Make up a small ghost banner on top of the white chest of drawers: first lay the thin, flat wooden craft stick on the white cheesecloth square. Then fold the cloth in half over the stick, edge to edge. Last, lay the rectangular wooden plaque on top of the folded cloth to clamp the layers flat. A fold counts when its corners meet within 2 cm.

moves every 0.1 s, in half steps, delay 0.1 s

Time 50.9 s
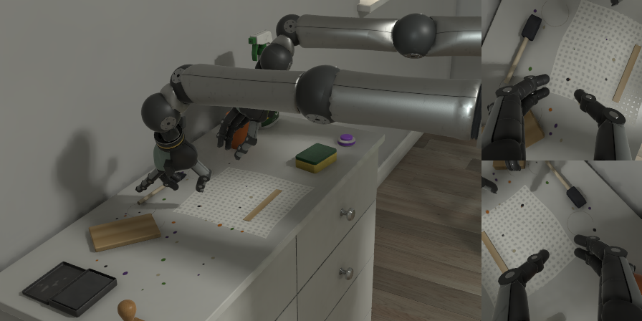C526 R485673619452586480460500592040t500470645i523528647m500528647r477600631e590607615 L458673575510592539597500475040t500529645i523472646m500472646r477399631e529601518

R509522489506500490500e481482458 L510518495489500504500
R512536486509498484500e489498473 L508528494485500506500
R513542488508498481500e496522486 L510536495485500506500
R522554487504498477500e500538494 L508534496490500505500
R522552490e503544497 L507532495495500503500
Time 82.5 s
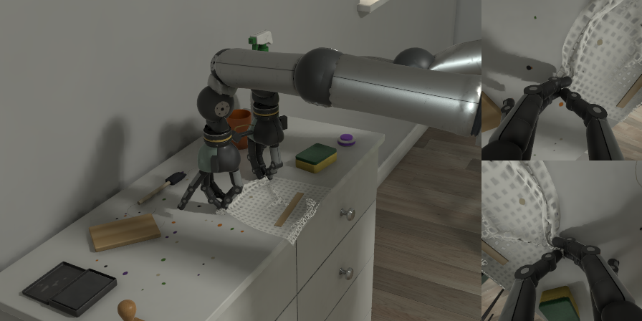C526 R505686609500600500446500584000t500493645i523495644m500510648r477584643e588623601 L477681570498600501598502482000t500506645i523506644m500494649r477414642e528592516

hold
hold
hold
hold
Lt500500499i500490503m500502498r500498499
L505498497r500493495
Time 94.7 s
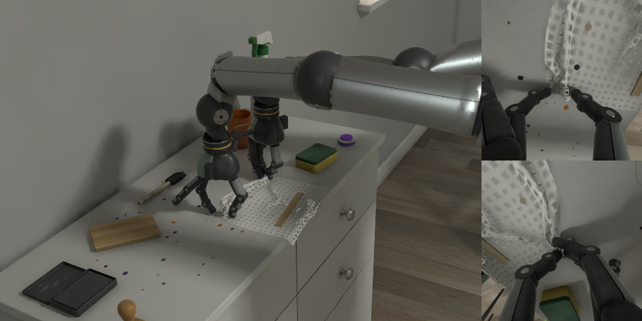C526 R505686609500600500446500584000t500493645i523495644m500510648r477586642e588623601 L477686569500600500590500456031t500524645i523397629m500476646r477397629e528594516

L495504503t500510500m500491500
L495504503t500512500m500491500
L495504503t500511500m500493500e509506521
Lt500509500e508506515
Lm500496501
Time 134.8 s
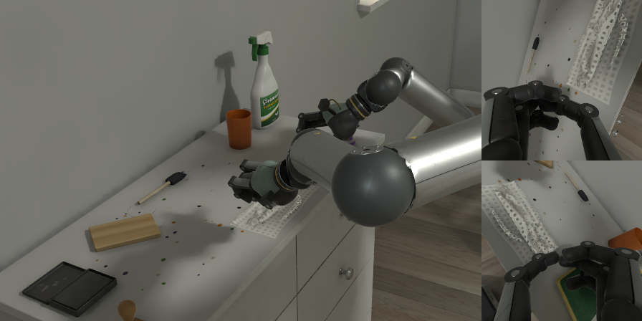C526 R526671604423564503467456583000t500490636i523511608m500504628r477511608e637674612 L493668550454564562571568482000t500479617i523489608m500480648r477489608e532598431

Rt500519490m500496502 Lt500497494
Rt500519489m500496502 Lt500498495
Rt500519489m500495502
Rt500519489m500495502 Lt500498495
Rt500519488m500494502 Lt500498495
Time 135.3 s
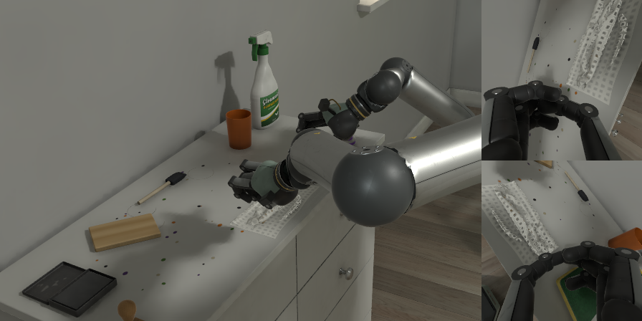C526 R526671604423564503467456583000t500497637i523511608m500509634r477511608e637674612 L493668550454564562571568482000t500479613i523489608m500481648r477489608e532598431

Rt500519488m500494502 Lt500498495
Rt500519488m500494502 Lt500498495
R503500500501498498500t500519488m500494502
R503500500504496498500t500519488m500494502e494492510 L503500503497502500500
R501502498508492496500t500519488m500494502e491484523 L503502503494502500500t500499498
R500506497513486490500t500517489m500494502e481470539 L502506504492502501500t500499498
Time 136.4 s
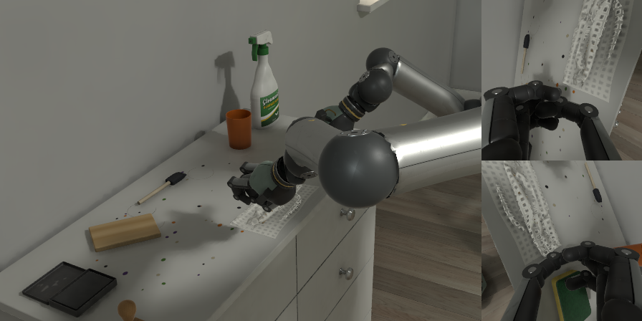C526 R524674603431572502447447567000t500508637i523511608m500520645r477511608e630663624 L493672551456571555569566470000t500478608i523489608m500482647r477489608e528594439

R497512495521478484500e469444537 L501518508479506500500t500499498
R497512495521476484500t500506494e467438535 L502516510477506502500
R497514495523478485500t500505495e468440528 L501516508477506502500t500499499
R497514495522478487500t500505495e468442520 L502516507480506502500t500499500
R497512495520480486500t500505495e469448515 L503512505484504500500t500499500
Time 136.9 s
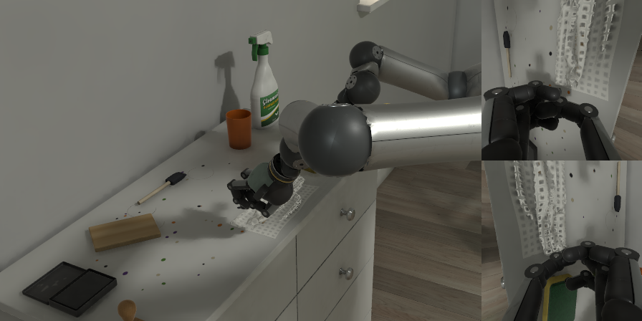C526 R523679601442581506427444539000t500513632i523511608m500522649r477511608e620645635 L493678553459581541566558452000t500478607i523489608m500483647r477489608e523590454

R498510496517482489500t500505495e471456507 L502510504487502500500t500499498
R500506497512486492500t500505495e480470502 L502506504492502501500
R501502498508492494500t500505495 L503504503493502502500t500499499
Rt500504495 Lt500499500
Rt500504495
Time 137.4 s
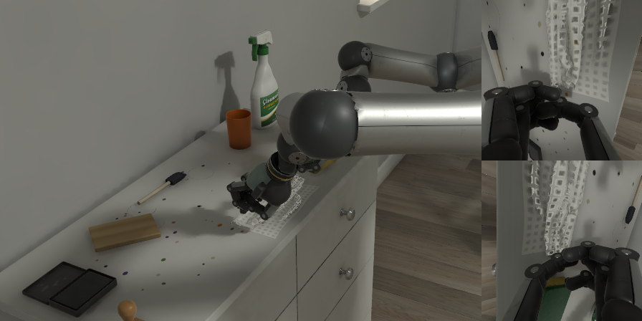C526 R522682601448585509418447522000t500516630i523511608m500522648r477511608e615638635 L493681554459584535564554445000t500478607i523489608m500483647r477489608e522589460

Rt500504495 Lt500499498
Rt500504495
Rt500504494 Lt500499499
Lt500499500
R501500498t500504494
Rt500504494 Lt500499498
Rt500503494 Lt500500498
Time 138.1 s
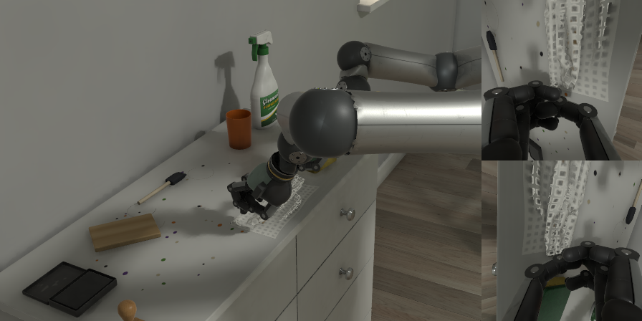C526 R522682601448585509418447522000t500519623i523511608m500520648r477511608e615638635 L493681554459584534564553445000t500478608i523489608m500483647r477489608e522589460

Rt500503494 Lt500500499
Rt500503494 Lt500499501
Rt500503494 Lt500499501
R504500498t500503494e500494506 L503502500t500499499
R506506500t500503493e502488510 L504506501
R507512498t500503493e505492510 L506512500
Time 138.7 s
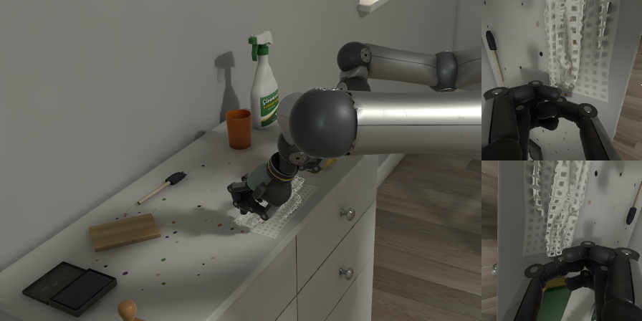C526 R522683600448585509418447523000t500520617i523511608m500519648r477511608e615637636 L493682554459585535564553445000t500478607i523489608m500483647r477489608e522589460

R508514496t500503494e506498508 L507514501t500499500
R508516496t500502495e506498508 L504516501
R507514498t500502495e505496507 L504514501t500499499
R506512500500498500500t500502494e505494507 L504512501
R503512500e503492505 L503510500t500500499
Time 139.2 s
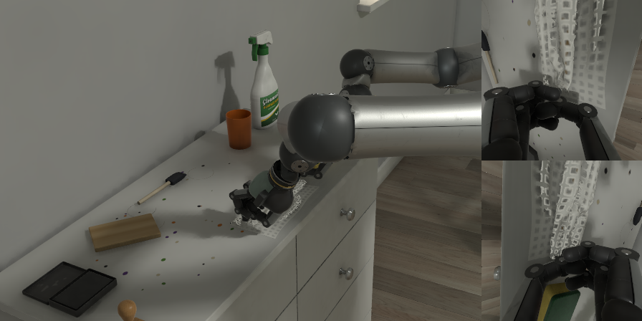C526 R523687600448585509418447522000t500521613i523511608m500519648r477511608e617636638 L494686554459585534564553445000t500477607i523489608m500483647r477489608e521591461

R503508500t500502495e500490506 L503504500t500499501
R506502500t500502495e501486508 L504500498t500499501
R508498496e499486507 L508498496t500499499
R512498495t500501497e499488504 L511498493
R516498493t500501498e500488506 L513498490t500500499
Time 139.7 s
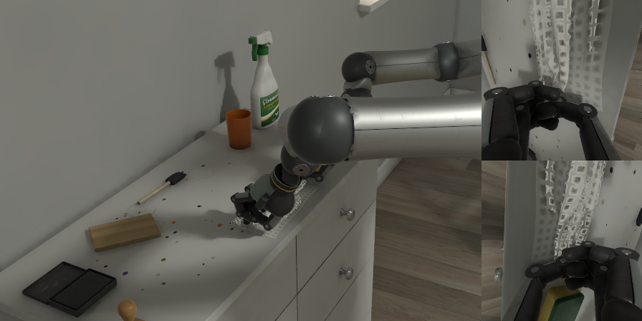C526 R524688599448585509418447522000t500522609i523511608m500518648r477511608e617633640 L495687554459585535564553445000t500477607i523489608m500483647r477489608e521592461

R516496493e500486506 L513498490t500499501
R516498493t500501497e499488504 L513498490t500499501
R516500493t500501497e499488504 L516498490t500500499
R516500493t500501498e499486504 L516498490t500500499
R516498493t500501500e499486504 L515498492
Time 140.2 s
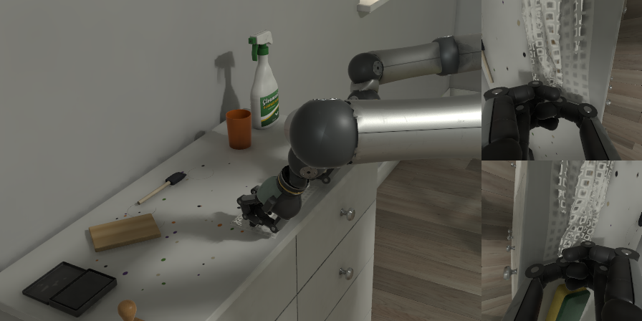C526 R528688597448585509418447522000t500522607i523511608m500517647r477511608e618629642 L498687551459584535564554445000t500478606i523489608m500483647r477489608e522592458

R516498493t500501500e499486504 L513498490t500499501
R516498493t500501498e499486504 L513498490t500499501
R514498493e499490502 L512498492t500499499
R511498496t500501499 L511498493
R507498498t500501500 L508498496t500499500
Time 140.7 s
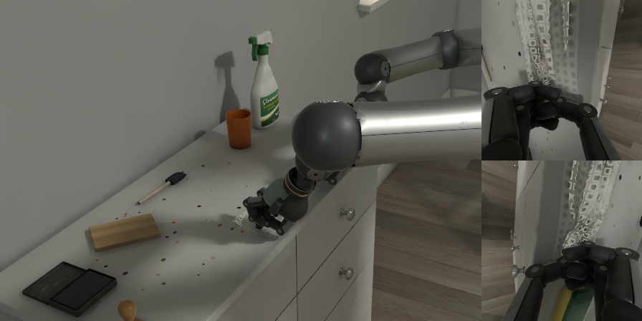C526 R531688595448585509418447522000t500522607i523511608m500517647r477511608e618626643 L501687549459584535564554445000t500477606i523489608m500483647r477489608e522592456

Lt500499501
R503498500t500501498
Lt500500499
Rt500501499
Rt500501501 Lt500500499
Rt500501500 Lt500499501
Rt500501498 Lt500499501
Rt500500498 Lt500499499
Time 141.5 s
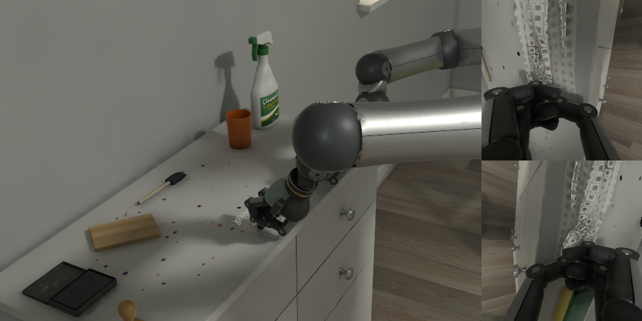C526 R531688595448585509418447522000t500522607i523511608m500517647r477511608e618626643 L501687548459585534564553445000t500478607i523489608m500483647r477489608e522592456

Rt500500499 Lt500500499
Rt500501501
Rt500501501 Lt500499501
Rt500501499 Lt500499501
Lt500499499
Lt500500499
Rt500501501 Lt500499500
Rt500501501 Lt500499501
Rt500501499 Lt500499501
Lt500500499
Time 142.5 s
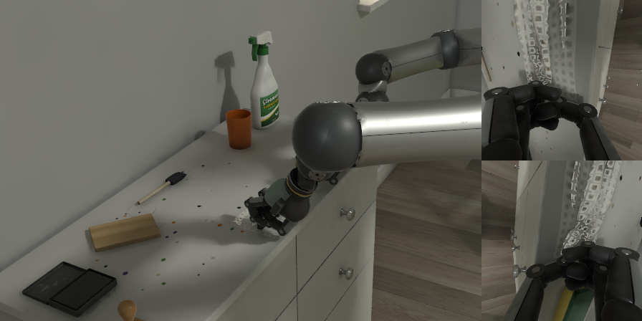C526 R531688595448585509418447522000t500522607i523511608m500517647r477511608e618626643 L501687548459584535564553445000t500477606i523489608m500483647r477489608e522592456

Rt500500499 Lt500500499
Rt500501501 Lt500500501
Rt500501501
Rt500501499
Lt500500499
Rt500500499
Rt500501501 Lt500499500
Rt500501501 Lt500499501
Rt500501499
Lt500500499
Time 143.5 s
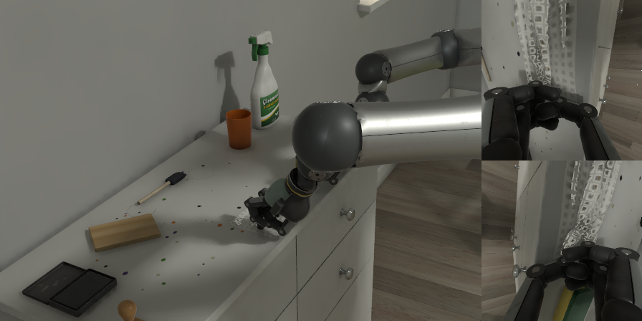C526 R531688595448585509418447522000t500523606i523511608m500517647r477511608e618626643 L501687548459584535564553445000t500478606i523489608m500483647r477489608e522592456

Rt500500499 Lt500500499
Rt500501501 Lt500499500
Rt500501501 Lt500499501
Rt500500499
Rt500500499 Lt500500499
Lt500500499
Rt500501501 Lt500499500
Lt500499502
Rt500501499 Lt500499501
Rt500500499 Lt500500499
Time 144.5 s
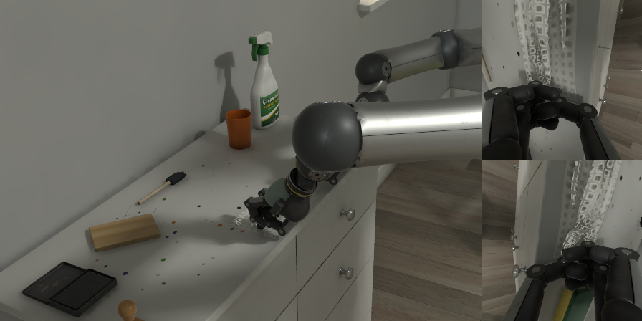C526 R531688595448585509418447522000t500523606i523511608m500517647r477511608e618626643 L501687548459584535564553445000t500477607i523489608m500483647r477489608e522592456

Lt500500499
Rt500501501
Rt500501501 Lt500499502
Rt500501499 Lt500499501
Rt500500499 Lt500500499
Lt500500499
Rt500501501
Rt500501501 Lt500499501
Rt500501499
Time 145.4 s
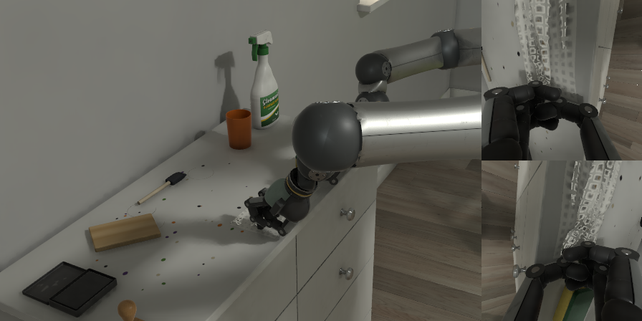C526 R531688595448585509418447522000t500522606i523511608m500517647r477511608e618626643 L501687548459584535564553445000t500478606i523489608m500483647r477489608e522592456

Rt500500499 Lt500499500
Rt500501500 Lt500500499
Rt500501502 Lt500500501
Rt500501501
Rt500500499
Rt500500499 Lt500500499
Rt500500501 Lt500500499
hold
Lt500499501
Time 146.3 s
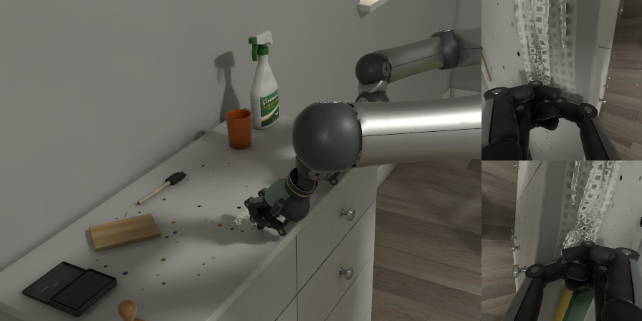C526 R531688595448585509418447522000t500522606i523511608m500517647r477511608e618626643 L501687548459584535564553445000t500478605i523489608m500484647r477489608e522592456

Rt500501499
Lt500499499
Rt500501500 Lt500500499
Rt500501501 Lt500499500
L502492501t500499502
Rt500500499 L502486501t500499501
Rt500500499 L499480504t500500499
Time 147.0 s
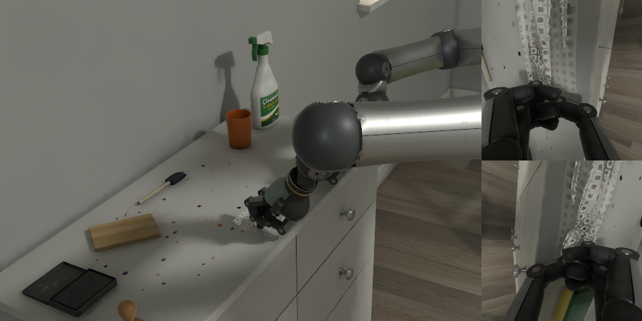C526 R531688595448585509418447522000t500523606i523511608m500517647r477511608e618626643 L501686549459584535564554445000t500477606i523489608m500483647r477489608e522592456

Rt500500501 L495476509t500500499
L487478518t500500501
L479486524
Rt500500499 L477492527
L477494527t500500499
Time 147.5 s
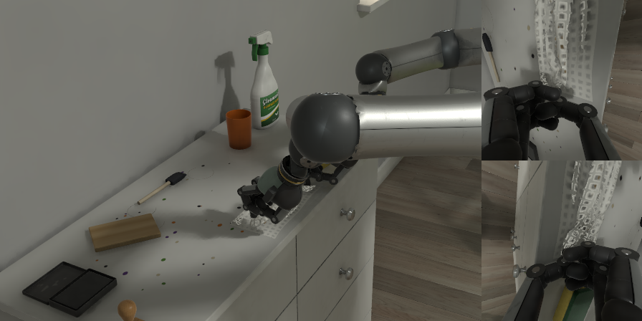C526 R531688595448585509418447522000t500522606i523511608m500517647r477511608e618626643 L496682554459585534564553445000t500478607i523489608m500483647r477489608e522590460

Rt500501500 L482496521e495496527
Rt500501501 L488498514t500499500
Lt500499501
Rt500500499
Rt500500499 Lt500500499
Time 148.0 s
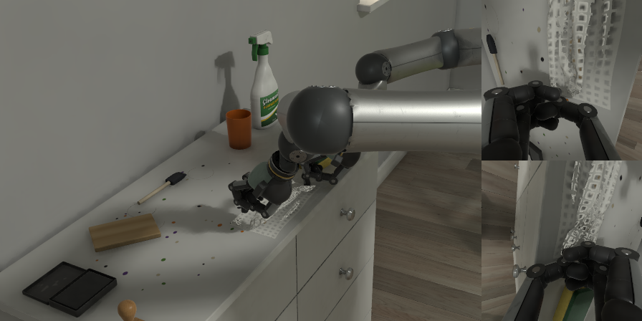C526 R531688595448585509418447522000t500522606i523511608m500517647r477511608e618626643 L493682557459585535564553445000t500477606i523489608m500483647r477489608e521589463

Rt500501500 Lt500500499
Rt500501501 Lt500499500
Lt500499502
Rt500500499 Lt500499501
Rt500500499 Lt500500499
Rt500501500 Lt500500499
Rt500501501 Lt500500501
hold
Rt500500499
Rt500500499 Lt500500499
Rt500500501
Lt500499500
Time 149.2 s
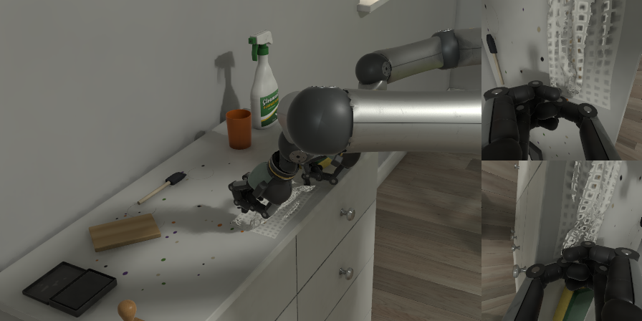C526 R531688595448585509418447522000t500522606i523511608m500517647r477511608e618626643 L493682557459584535564553445000t500478606i523489608m500483647r477489608e521589463

Lt500499501
Rt500501499
Lt500500499
Rt500501500 Lt500500499
Rt500501501 Lt500499500
Lt500499501
Rt500500499
Rt500500499 Lt500500499
Rt500500501 Lt500500499
Lt500500501
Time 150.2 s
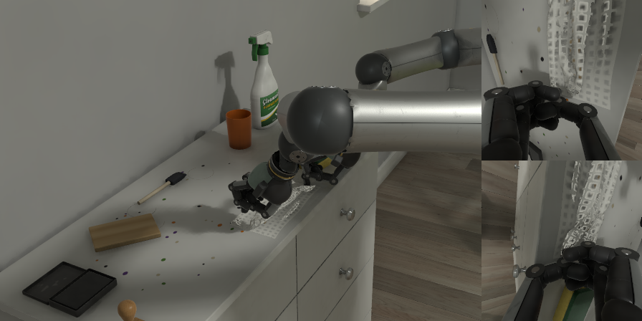C526 R531688595448585509418447522000t500522606i523511608m500517647r477511608e618626643 L493682557459584535564553445000t500478606i523489608m500483647r477489608e521589463

hold
Rt500500499
Lt500499499
Rt500501500
Rt500501501 Lt500499500
Lt500500501
Rt500500499
Rt500500499 Lt500500499
Lt500500499
Rt500501501 Lt500499500
Lt500499501
Rt500501499
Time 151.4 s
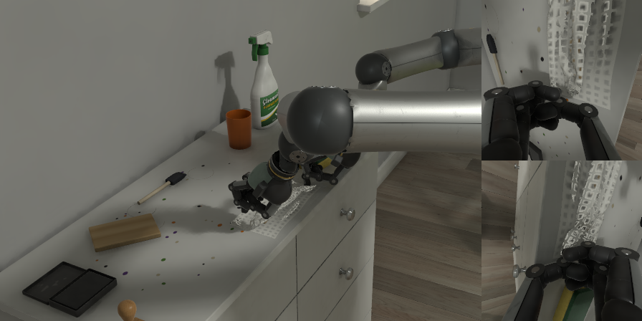C526 R531688595448585509418447522000t500523606i523511608m500517647r477511608e618626643 L493682557459584535564553445000t500478606i523489608m500483647r477489608e521589463

Rt500500499 Lt500500499
Rt500501500 Lt500500499
Rt500501501 Lt500499500
Lt500499502
Rt500500499 Lt500499501
Rt500500499 Lt500500499
Rt500500501 Lt500500499
Lt500500501
hold
Rt500500499
Lt500500499
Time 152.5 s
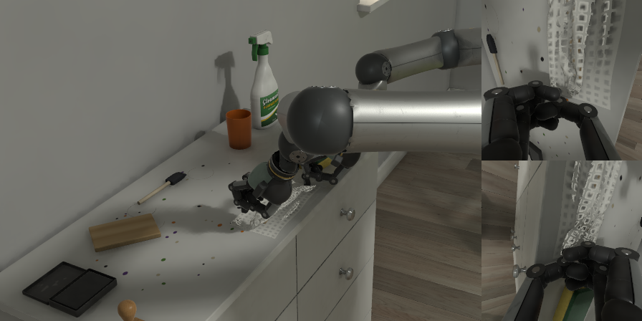C526 R531688595448585509418447522000t500522606i523511608m500517647r477511608e618626643 L493682557459584535564553445000t500478606i523489608m500483647r477489608e521589463

Rt500501500
Rt500501501 Lt500499500
Lt500499501
Rt500500499
Rt500500499 L504500498t500500499
Rt500501500 L505504497t500500499
Rt500501502 L509508492t500499500
Rt500501501 L512512489t500499501
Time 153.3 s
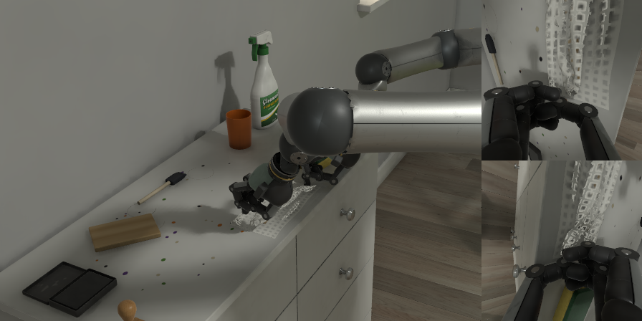C526 R531688595448585509418447522000t500522606i523511608m500517647r477511608e618626643 L494683556459584535564553445000t500478606i523489608m500483647r477489608e521590462

Rt500500499 L513514490
Rt500500499 L511514493t500500499
L505512497t500500499
Rt500501502 L504510498t500500501
Rt500501501 L503508500
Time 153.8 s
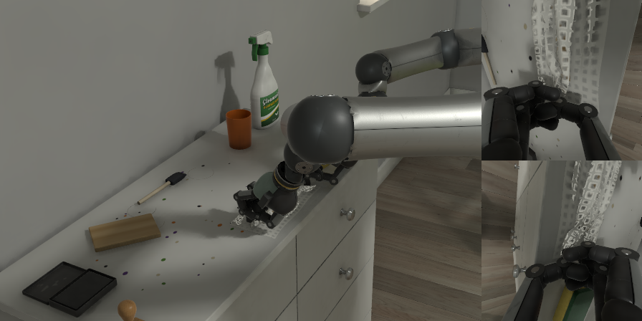C526 R531688595448585509418447522000t500522606i523511608m500517647r477511608e618626643 L496687554459584534564553445000t500478606i523489608m500483647r477489608e521592462

Rt500500499
R504498498t500500499 L507502498t500499499
R508498496e497490500 L510500495
R512498495t500501501e496482502 L511498493t500499500
R512498495e497482503 L512496492t500500501
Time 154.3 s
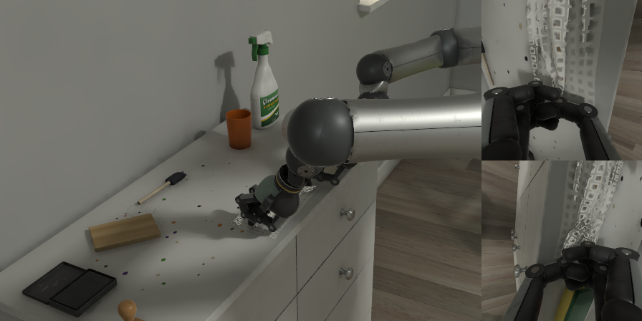C526 R532688595448585509418447522000t500522606i523511608m500517647r477511608e617624644 L497688554459584535564553445000t500478606i523489608m500483647r477489608e521593461

R514500493t500501500e499490502 L515498489
R515500494 L515498489t500500499
R515498494 L513498490t500500499
R516498493t500500501 L515498492t500499500
R515498492 L515498492t500499501
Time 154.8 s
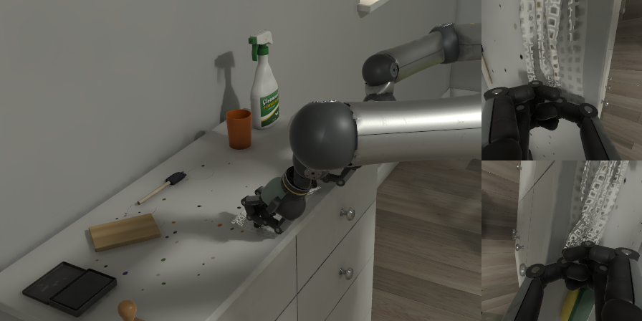C526 R536688593448585509418447522000t500522606i523511608m500517647r477511608e618623645 L500688551459584535564554445000t500478606i523489608m500483647r477489608e522593458

R514500493t500500499e496488499 L515498492
R514500493t500500499e494482500 L513498490t500500499e500494497
R514498493t500501500e496484499 L513498490t500500499
R512498495t500501502e497490497 L512498492t500499500
R511498496500500500500t500501501 L511498493t500499502
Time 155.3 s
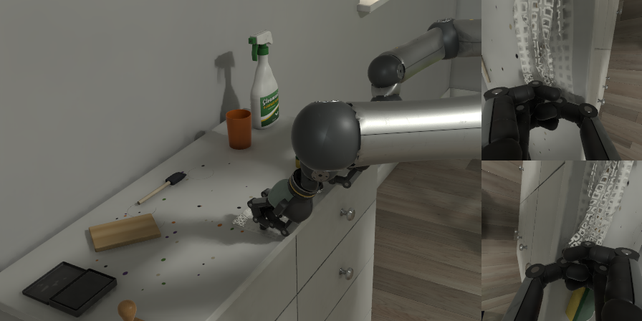C526 R539688591448585509418447522000t500522606i523511608m500517647r477511608e617619645 L503688548459584535564554445000t500478606i523489608m500483647r477489608e522592456

Rt500500499 Lt500499501
Rt500500499 Lt500500499
Rt500501500 Lt500500499
Rt500501502
Rt500501501 Lt500499502
Rt500500499 Lt500499501
Rt500500499 Lt500500499
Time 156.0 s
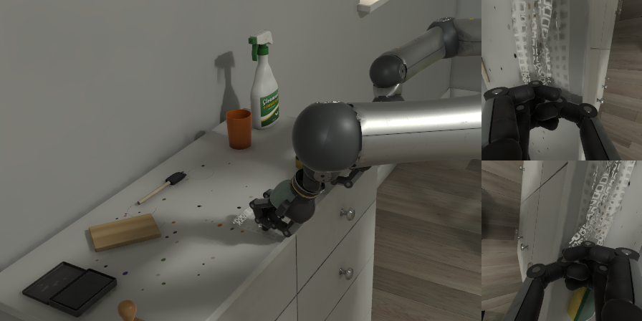C526 R539688591448585509418447522000t500523606i523511608m500517647r477511608e617619645 L504688548459584535564553445000t500478606i523489608m500483647r477489608e522592456

Rt500500501 Lt500500499
hold
Lt500499501
Rt500500499
Lt500499500
Rt500501500 Lt500500499
Rt500501501 Lt500500501
hold
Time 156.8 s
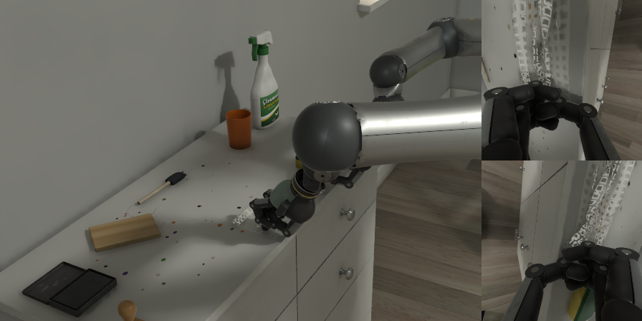C526 R539688591448585509418447522000t500522606i523511608m500517647r477511608e617619645 L504688548459584535564553445000t500477606i523489608m500483647r477489608e522592456

Rt500500499
Rt500500499 Lt500500499
Rt500501500 Lt500500499
Rt500501502
Rt500501501 Lt500499501
Rt500500499
Rt500500499 Lt500499499
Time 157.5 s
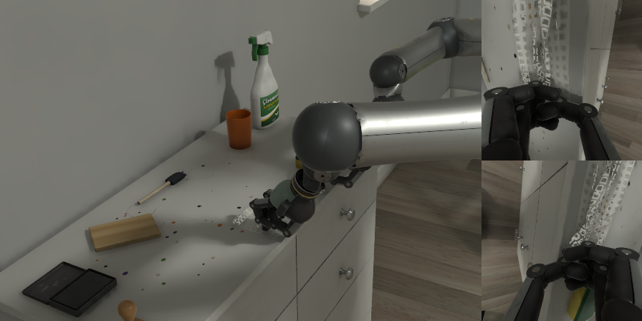C526 R539688591448585509418447522000t500523606i523511608m500517647r477511608e617619645 L504688548459584535564553445000t500478606i523489608m500483647r477489608e522592456

Rt500500501 Lt500500499
Lt500499500
Lt500499502
Rt500501499 Lt500499501
Lt500500499
Rt500501500 Lt500500499
Rt500501501 Lt500500501
hold
Rt500500499
Rt500500499 Lt500500499
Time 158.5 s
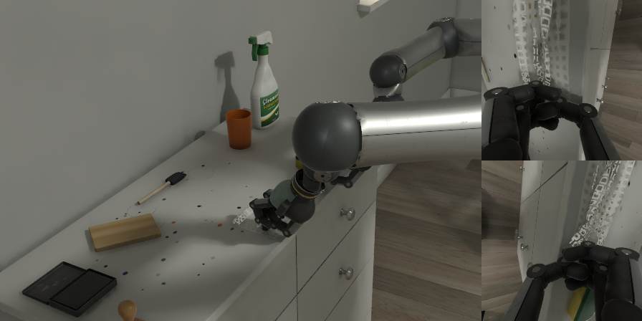C526 R539688591448585509418447522000t500523606i523511608m500517647r477511608e617619645 L504688548459584535564553445000t500478606i523489608m500483647r477489608e522592456

Rt500500501
Lt500499500
Lt500499501
Rt500500499
Rt500500499 Lt500500499
Lt500500499
Rt500501501 Lt500499500
Lt500499502
Rt500501499 Lt500499501
Rt500500499 Lt500500499
